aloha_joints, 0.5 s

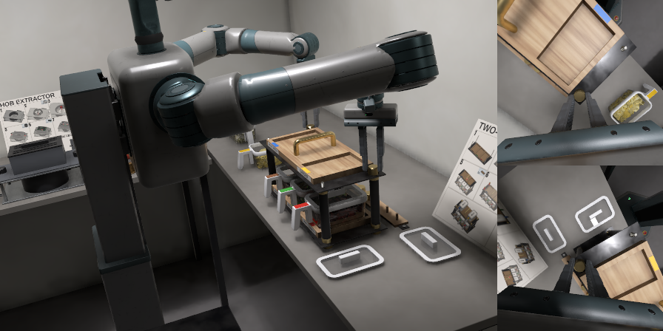R joints 102 29 -110 110 -85 73 28, 557 -107 209, 0 0 -100, -77 63 0, 27. L joints 89 53 -92 110 88 -88 -73, 567 303 209, -1 0 -100, -78 63 1, 28. Torso joints 779. Base. Camera -117 -1295 820, 25 89 -39, 94 -32 -12
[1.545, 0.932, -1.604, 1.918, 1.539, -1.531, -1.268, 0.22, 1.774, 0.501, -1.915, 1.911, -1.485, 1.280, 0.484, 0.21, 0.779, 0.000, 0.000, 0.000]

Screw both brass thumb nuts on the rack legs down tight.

[1.544, 0.933, -1.602, 1.918, 1.535, -1.526, -1.300, 0.33, 1.775, 0.500, -1.915, 1.911, -1.483, 1.280, 0.519, 0.33, 0.779, 0.000, 0.000, 0.000]
